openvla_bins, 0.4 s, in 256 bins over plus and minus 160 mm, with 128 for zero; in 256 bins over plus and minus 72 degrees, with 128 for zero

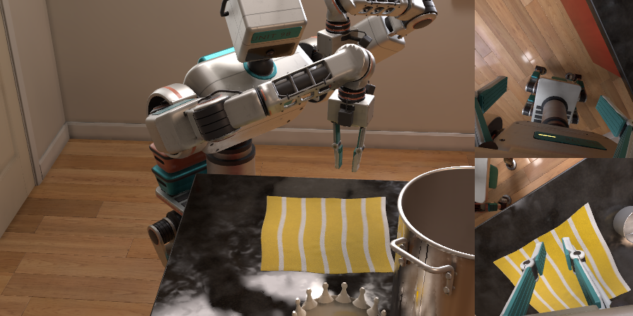R 271 9 1868, 2 86 51, 91 20 -36, 31. L 270 -183 2082, 3 86 50, -78 33 -52, 144. Camera 1072, -3 -86 -50

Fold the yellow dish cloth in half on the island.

163 137 114 129 143 136 47 128 128 128 128 128 128 255
